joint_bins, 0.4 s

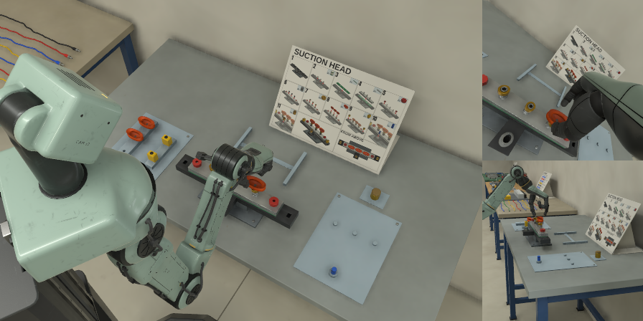R joints -29 3 137 1 -102 -1, 444 228 185, 0 0 -100, 86 51 0, 26, tips 19 26 149, 19 88 150, 8 53 85, -13 50 75. Torso joints 730. Base. Camera 104 -464 1326, 24 54 -81, 89 -45 -4

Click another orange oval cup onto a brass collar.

74 137 123 95 122 163 61 128 128 128 128 128 128 127 127 129 128 128 129 128 128 128 128
